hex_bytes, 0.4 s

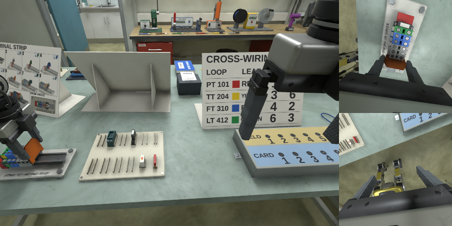R 168 159 169, 0 100 0, 100 0 -6, 110. L -415 382 337, 0 100 0, -6 -1 100, 57. Base. Camera 466, 0 60 80, 100 0 0

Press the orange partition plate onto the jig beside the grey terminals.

80080080080080080000084080586F800800800934800800800
